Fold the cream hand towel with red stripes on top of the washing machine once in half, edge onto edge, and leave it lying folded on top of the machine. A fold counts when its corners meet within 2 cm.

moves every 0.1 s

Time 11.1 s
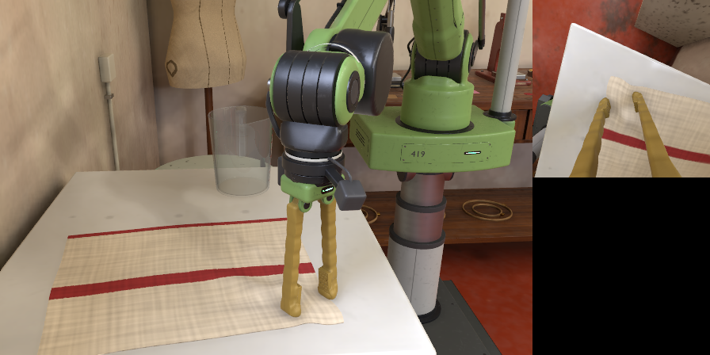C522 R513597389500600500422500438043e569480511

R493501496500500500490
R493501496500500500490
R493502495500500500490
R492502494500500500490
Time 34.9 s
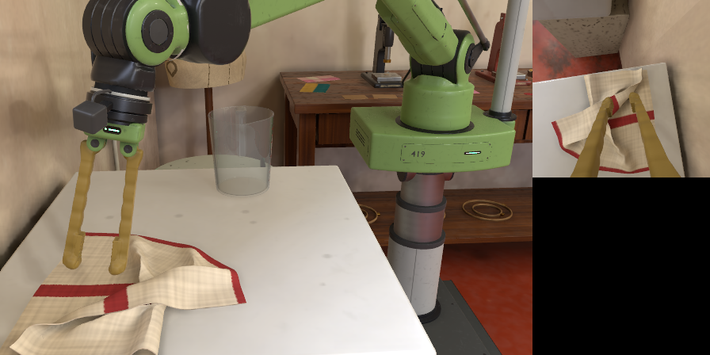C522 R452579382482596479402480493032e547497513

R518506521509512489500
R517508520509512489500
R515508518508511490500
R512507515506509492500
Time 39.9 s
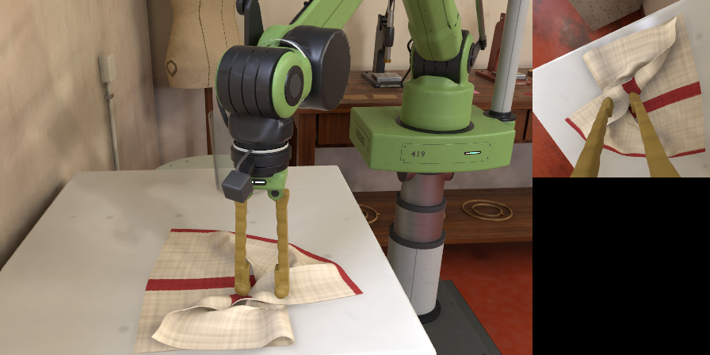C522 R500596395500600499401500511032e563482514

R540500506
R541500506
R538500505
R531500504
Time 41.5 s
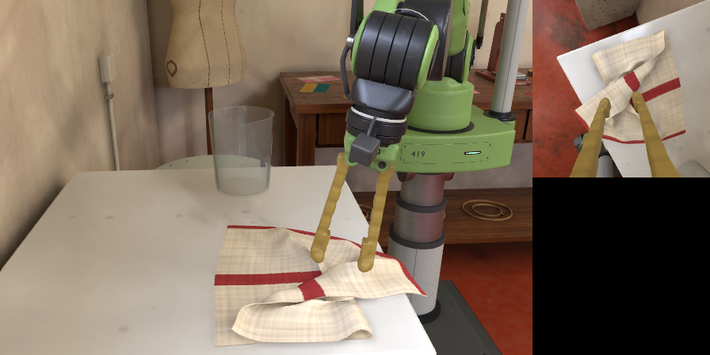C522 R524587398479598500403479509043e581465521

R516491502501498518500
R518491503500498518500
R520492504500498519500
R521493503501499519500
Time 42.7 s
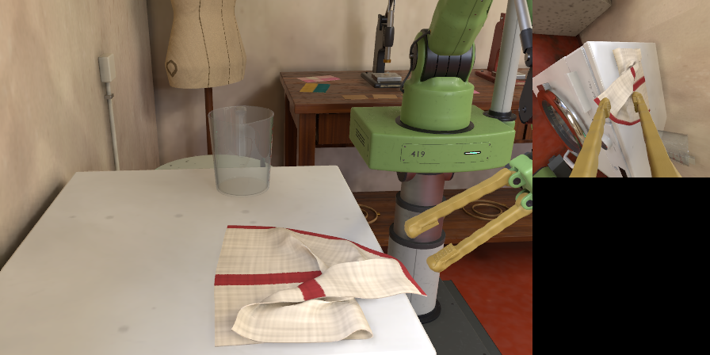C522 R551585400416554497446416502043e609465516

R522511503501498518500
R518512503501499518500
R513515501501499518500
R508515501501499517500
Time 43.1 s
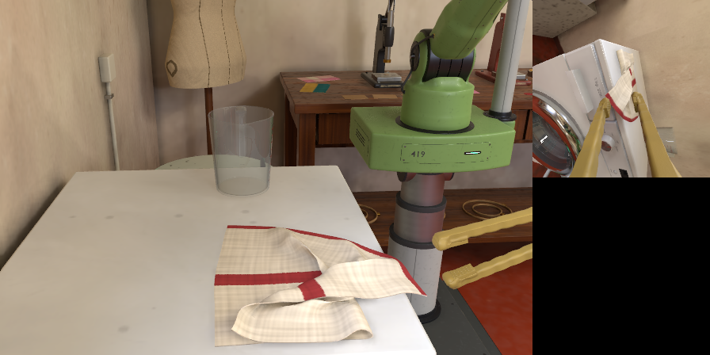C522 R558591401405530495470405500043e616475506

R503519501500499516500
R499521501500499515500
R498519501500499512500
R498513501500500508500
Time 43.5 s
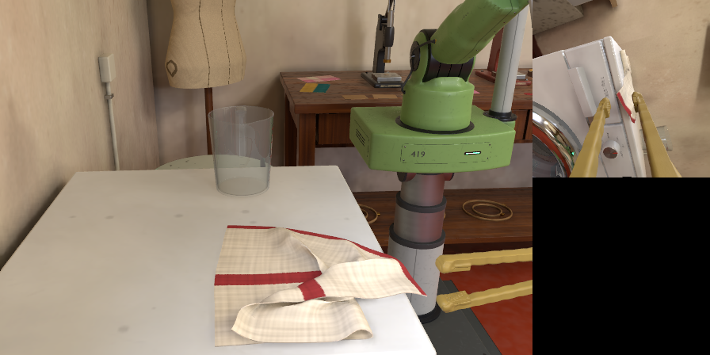C522 R558599401401511493489401499043e619489496

R499506501
hold
R500499501500500500500
hold
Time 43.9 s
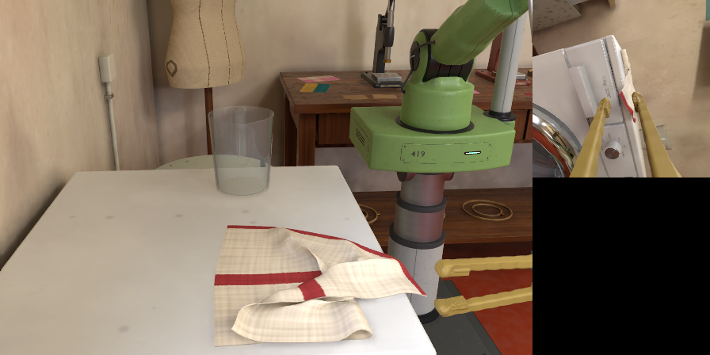C522 R557600401401509494491400499043e619493494

R498499500
R492498500
R485499500
R480499499
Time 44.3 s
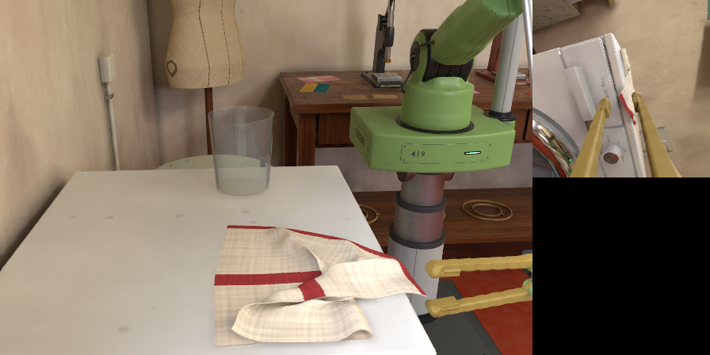C522 R553600401401509494491400499043e617493494

R480499499
R482499499
R485499500
R491499500
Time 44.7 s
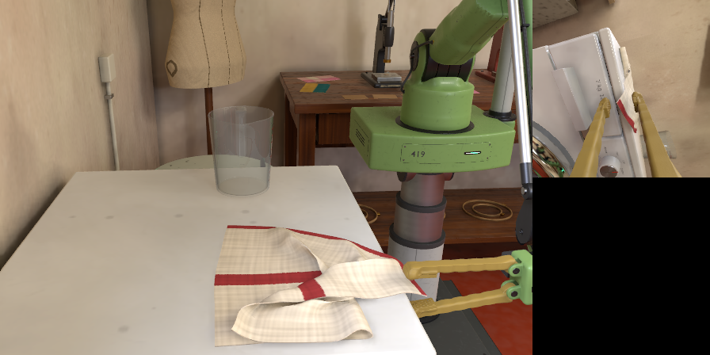C522 R546601400401509494491400499043e613493494

hold
hold
R499499501
R500498501500500500460
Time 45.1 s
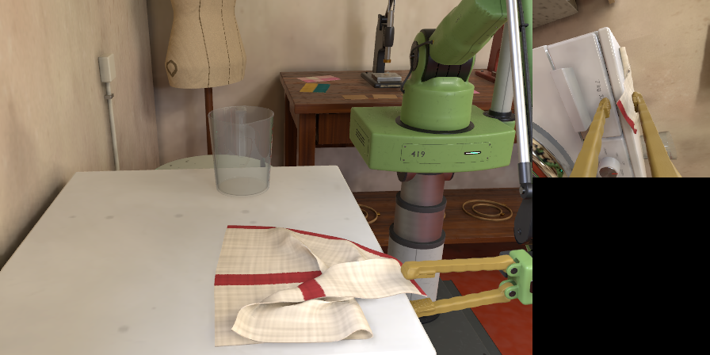C522 R546600400401509494491400499043e613493494

R500497501500500500460
R500496501500500500460
R499496501500500500463
R499495501
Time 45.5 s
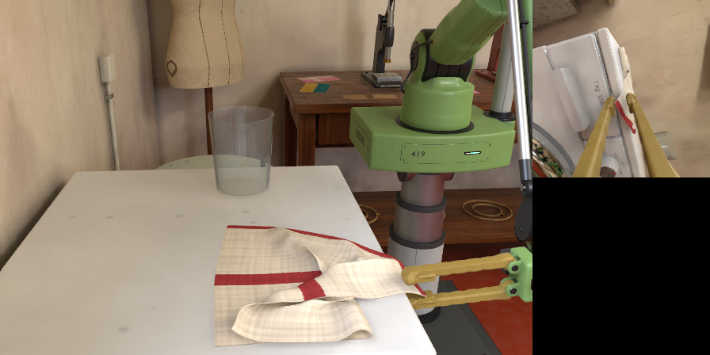C522 R546599400401510494490400499015e613492494

R499495501
R500496501
hold
R500499500
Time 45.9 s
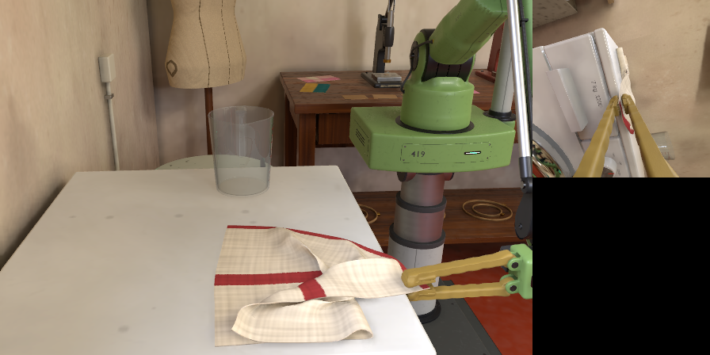C522 R546598400401509494491400499002e613491495

hold
hold
hold
R500498501
R499493501498502497500
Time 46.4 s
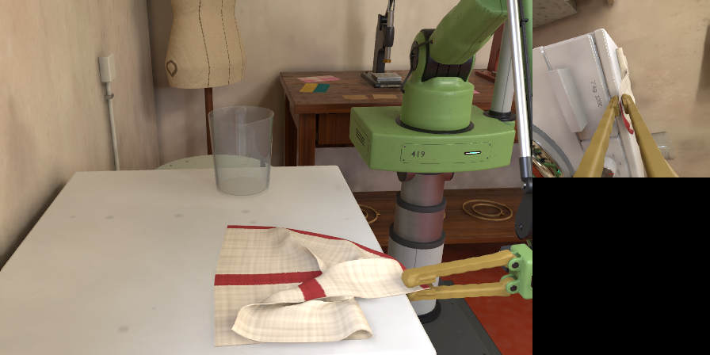C522 R546598400401509494491400499001e613491495

R499487502496504494500
R497479502493507491500
R495475503492508489500
R493474504491509488500
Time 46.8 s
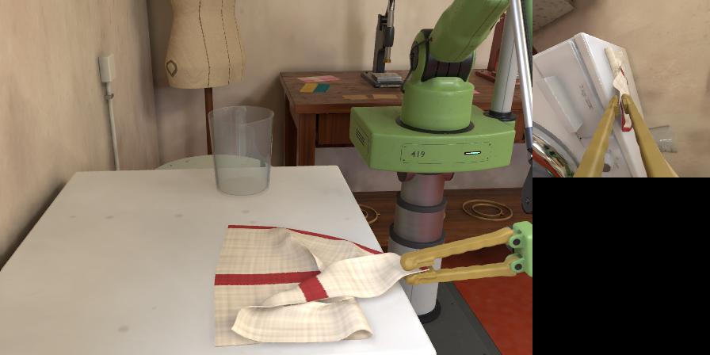C522 R545592400402519500481402507001e612483500

R492473507491509487500
R490474508491509487500
R487474509491509487500
R485476510491509488500
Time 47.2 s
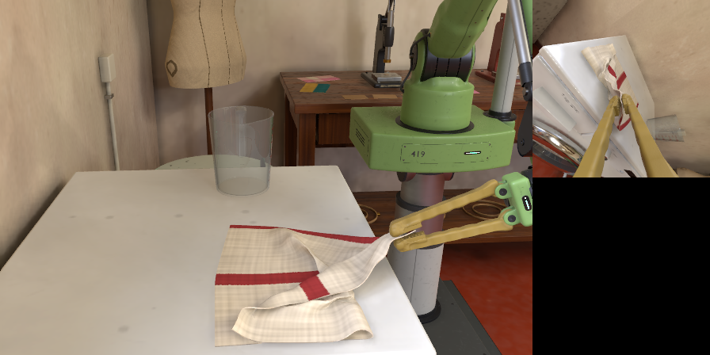C522 R541581403409540510463410525001e608471509

R484478512491509487500
R483480513491509487500
R480480514490509487500
R479483515490509487500
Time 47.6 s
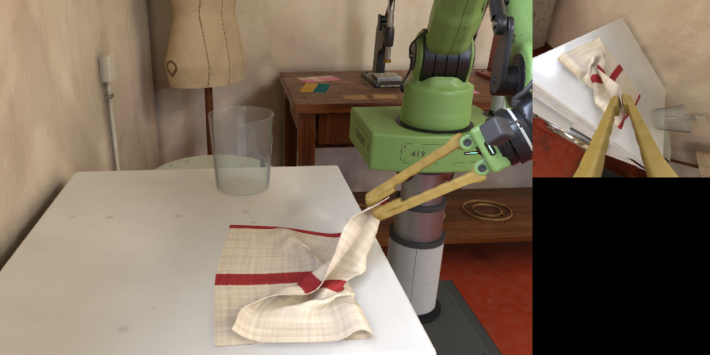C522 R533572408420558515452423542001e602461520

R478485516491509487500
R477487516491508487500
R476489517491509487500
R475491518490509487500
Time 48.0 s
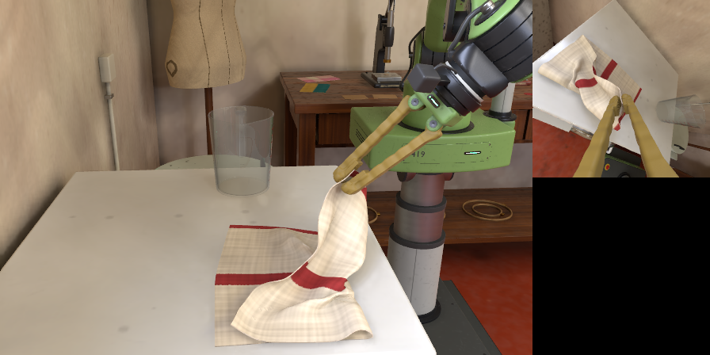C522 R524567415435574516446440558001e596454529

R475494518491509487500
R475496518491509487500
R475499517491509487500
R475502518490509487500
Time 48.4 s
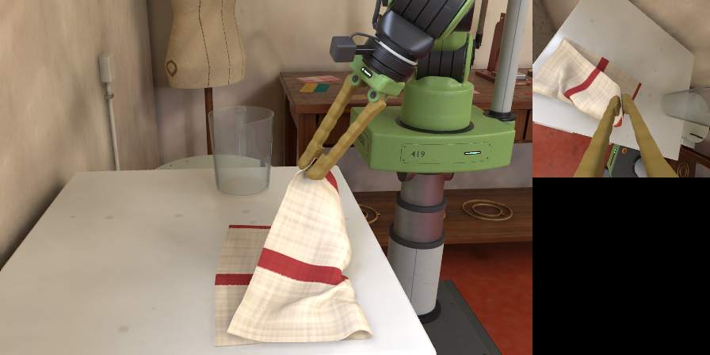C522 R513566422452587513445459572001e589450537

R476503518490509487500
R476505518491509487500
R477508517491509487500
R478510517491510487500
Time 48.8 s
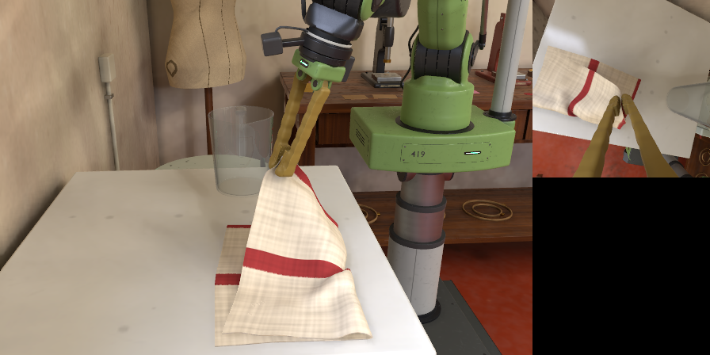C522 R503569429471596506449480584001e582449543

R479512516491509487500
R480514514491509487500
R482516513490509487500
R484518512490509487500
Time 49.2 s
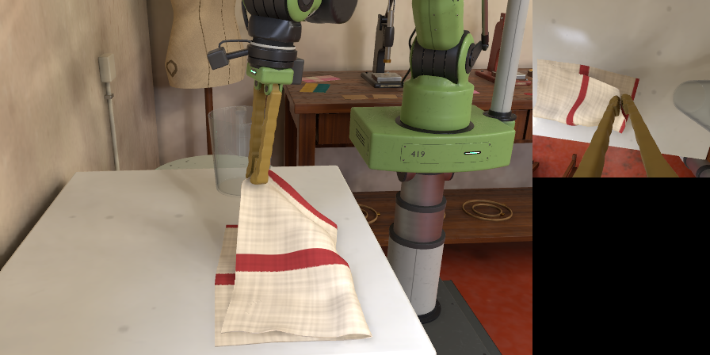C522 R495575435490599495459500591001e574450546

R485519512491509487500
R488516509493508489500
R492513507494506492500
R496507504497503496500
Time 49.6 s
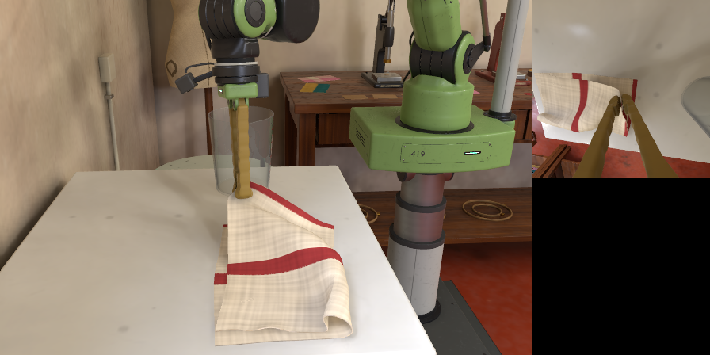C522 R490582439504599484471516594001e566452547

R499502502499501498500
hold
hold
hold
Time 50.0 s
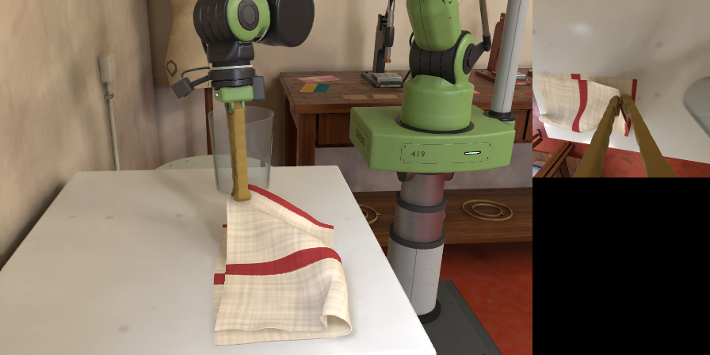C522 R490583439506598484472517595001e565453547

hold
hold
hold
hold
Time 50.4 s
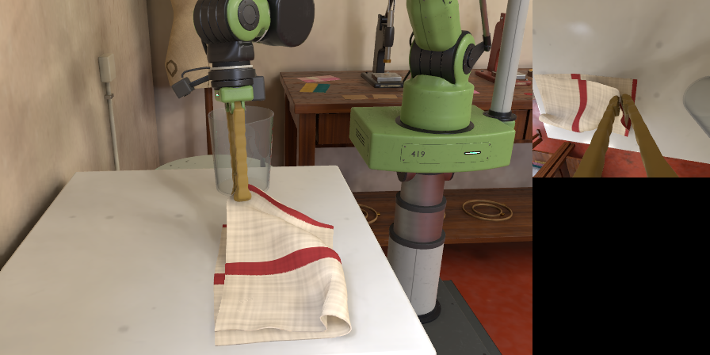C522 R490583439505599484472517595001e565453547

R498507502
R496515503
R494519503500499500500
R495519504
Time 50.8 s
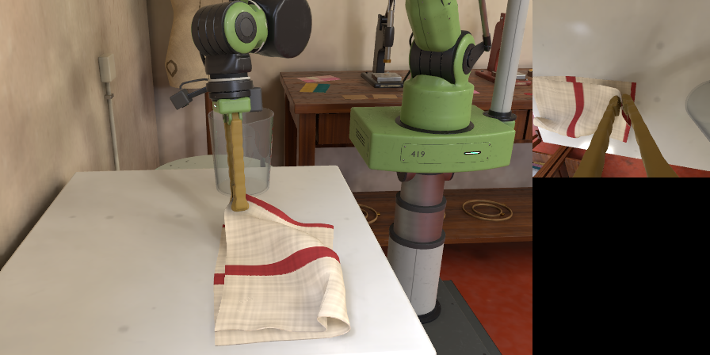C522 R488588439506598484472517594001e563455545

R495519504500499500500
R495516503
R497509502
hold
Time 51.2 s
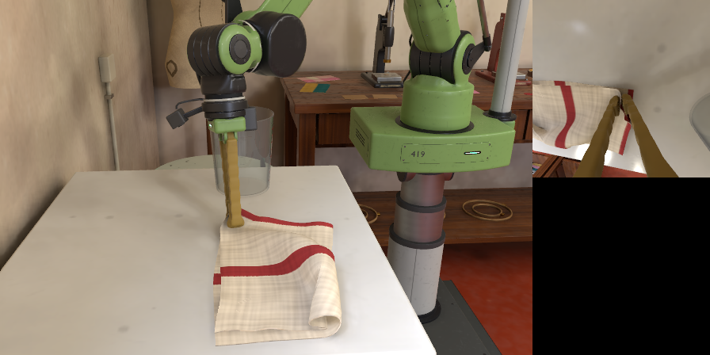C522 R487595440506598484471517594001e560458543

hold
hold
hold
hold
R500499501500500500540
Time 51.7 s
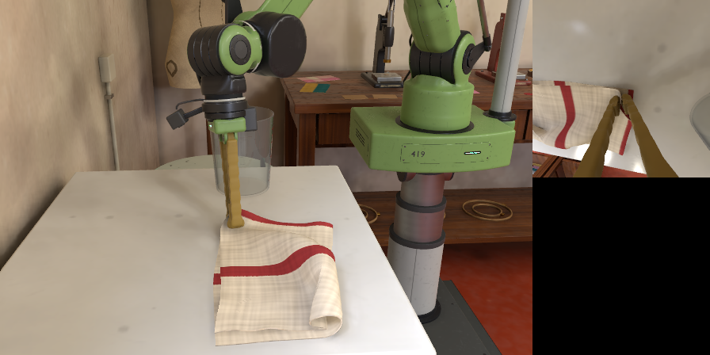C522 R487595440506599484471517594001e560458543

R500499501500500500540
R500499501500500500540
R500499501500500500537
hold
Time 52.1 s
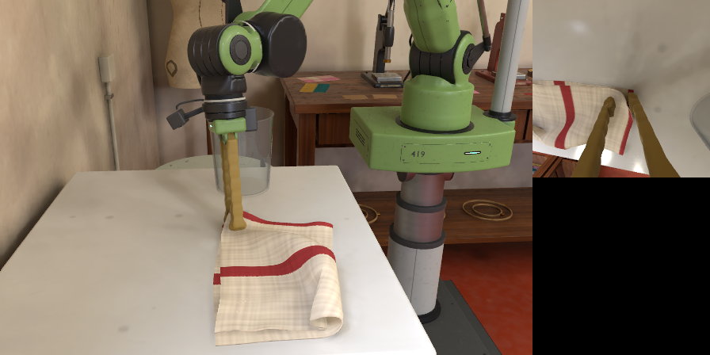C522 R487595440506599484471517594024e560458543

hold
hold
hold
hold
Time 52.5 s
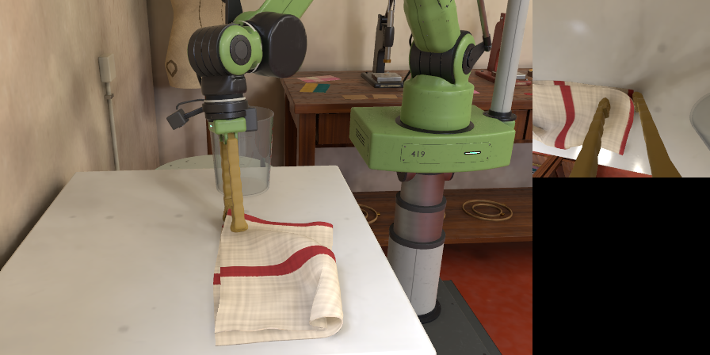C522 R487595440506599484471517594045e560458543

hold
R499498502
R497493508
R496487514
R496475515
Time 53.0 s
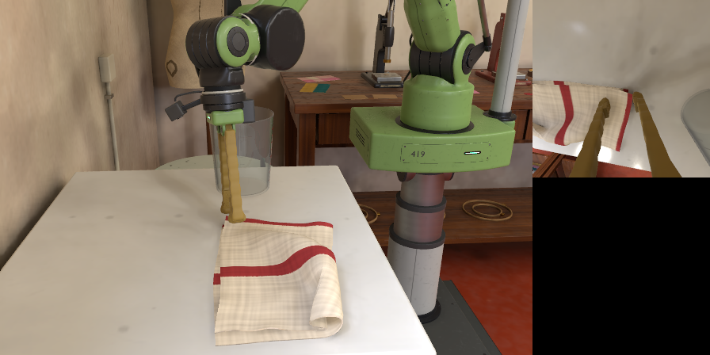C522 R486593443506599484471517594045e561456545

R496465513
R497457509502500501500
R498454505505500502500
R500454501507500502500
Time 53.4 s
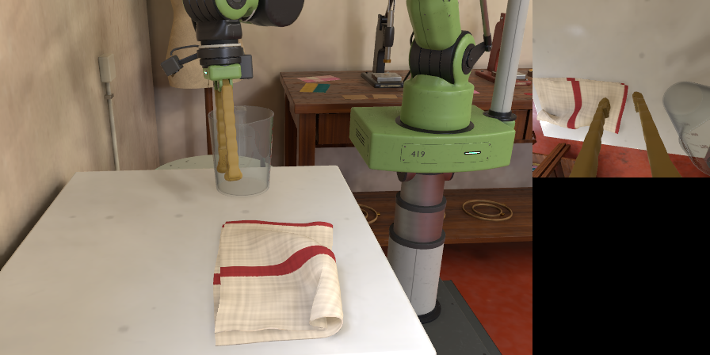C522 R485576446505599487471514595045e566450551

R500454501507500502500
R499457500507500502500
R500461499506500502500
R500470498505500502500
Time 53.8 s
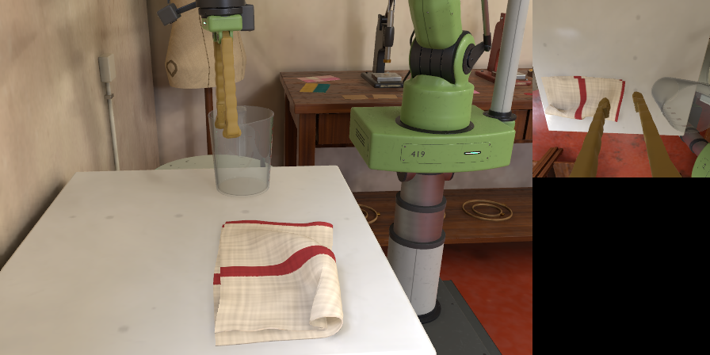C522 R485558446502600497471503596045e570448553

R500479500503500502500
R500489500502500501500
hold
hold
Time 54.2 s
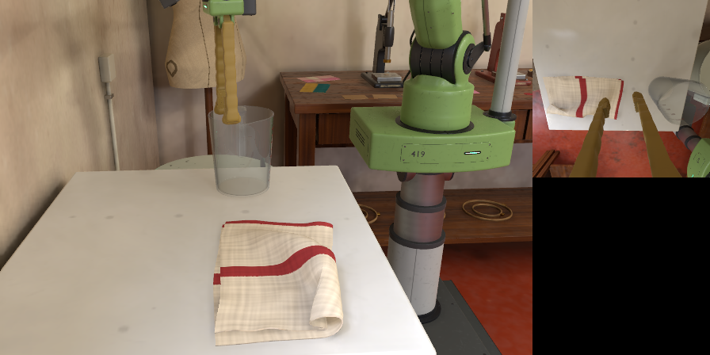C522 R485553446500600501471499596045e571447553

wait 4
R500500501
hold
hold
hold
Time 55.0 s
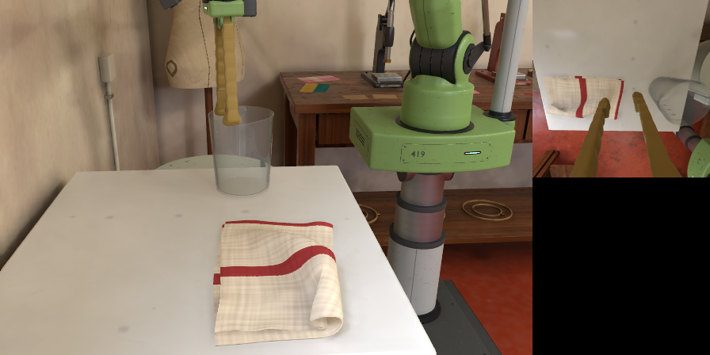C522 R485553446500600501471500596045e571447553

R503499495500496500512
R507499488500492500500
R511501480500488500500
R513502476499485500500
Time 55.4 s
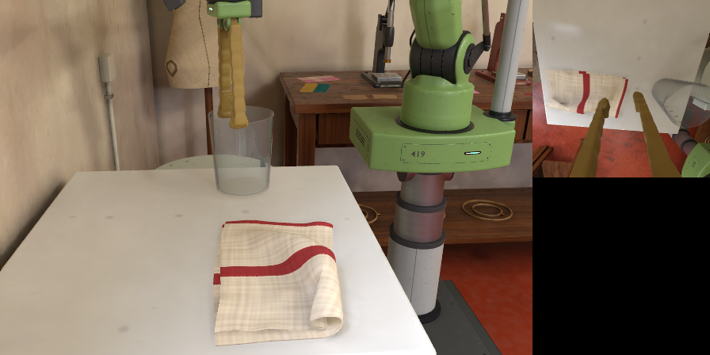C522 R487553441500600501461499592049e571449550

R515503473499483500500
R516504472500482500500
R515506473500482499500
R515507473499482499500
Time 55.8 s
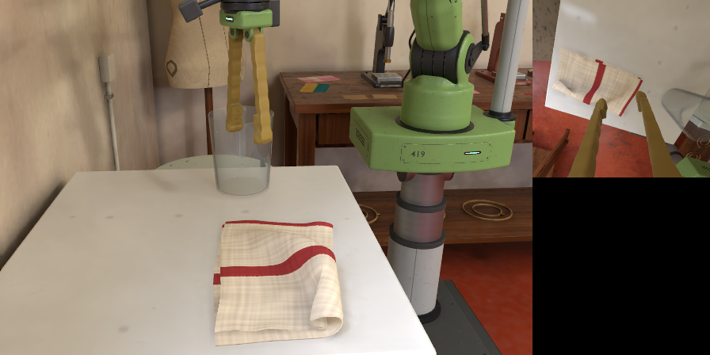C522 R494556429500600501439499579057e572452544

R514507473499482500500
R514508473499482500500
R514509474499482500500
R514509475499482500500
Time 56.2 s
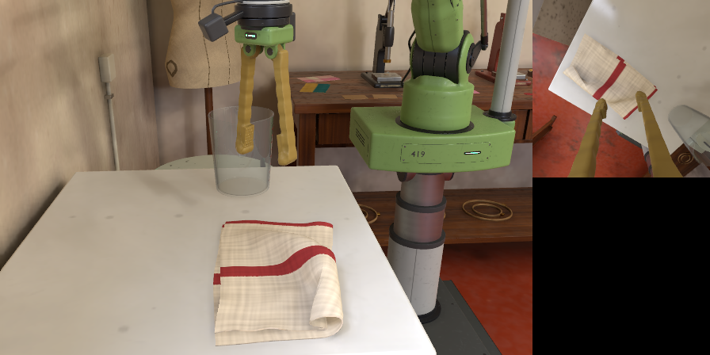C522 R499559418500600501422500563057e572456536

R514510475500482500500
R513510475500482499500
R514511476499482499500
R514511476499483500500
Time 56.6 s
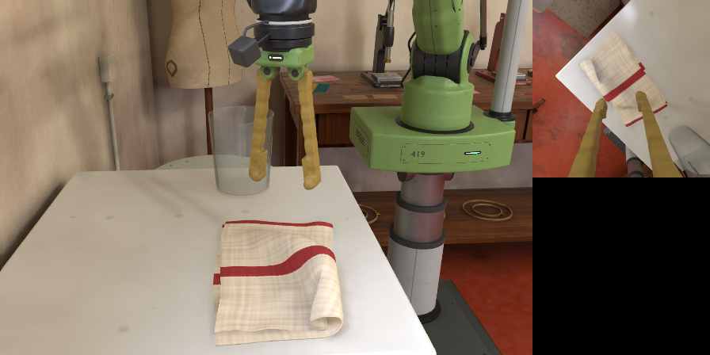C522 R506564406501600501407500537057e572462529

R516514471499483500500
R518517466500483500500
R518521465500483500500
R519524467499482500500
